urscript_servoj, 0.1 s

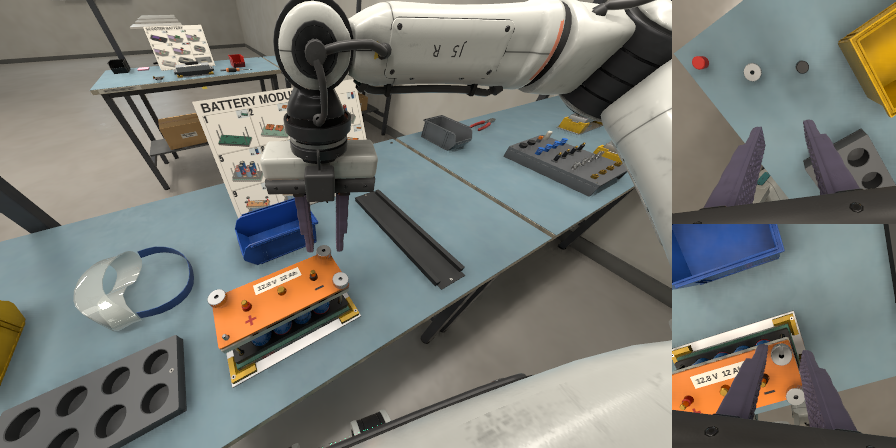R joints 112 27 -93 107 -69 91 -86, 384 -72 140, 0 0 -100, -24 -97 0, 37. L joints 89 120 -73 126 -77 103 -94, 202 486 101, -1 -5 -100, 98 -22 0, 45. Torso joints 305. Base. Camera 148 -23 426, 68 -20 -71, -28 -96 0
servoj([1.9503, 0.4718, -1.6160, 1.8719, -1.2062, 1.5951, -1.4996]) # right
rq_move(181) # right
servoj([1.5548, 2.0896, -1.2659, 2.2074, -1.3377, 1.8013, -1.6408]) # left
rq_move(166) # left
set_torso([0.305])
set_base([0.000, 0.000, 0.0000])

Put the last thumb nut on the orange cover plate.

servoj([1.9517, 0.4697, -1.6155, 1.8700, -1.2050, 1.5972, -1.4993]) # right
servoj([1.4425, 2.1771, -1.2947, 2.1261, -1.4058, 1.6847, -1.8236]) # left
rq_move(174) # left
set_torso([0.304])
set_base([0.000, 0.000, 0.0002])
